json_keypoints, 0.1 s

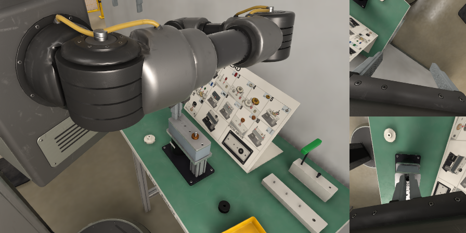R 422 -138 996, 0 0 -100, 99 -13 0, 9. L 582 188 1257, 0 0 -100, 0 100 0, 110. Base. Camera -92 -473 1554, 61 41 -68, 55 -83 0
{"right": {"points": [421.9, -137.8, 1116.4, 407.7, -136.0, 996.4, 436.3, -139.6, 996.4]}, "left": {"points": [582.2, 188.2, 1376.5, 582.2, 253.2, 1256.5, 582.2, 123.2, 1256.5]}, "base": [0.0, 0.0, 0.000]}

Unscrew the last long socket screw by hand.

{"right": {"points": [422.3, -137.9, 1116.1, 409.5, -141.2, 996.1, 435.1, -134.5, 996.1]}, "left": {"points": [582.4, 188.1, 1376.5, 582.4, 253.1, 1256.5, 582.4, 123.1, 1256.5]}}
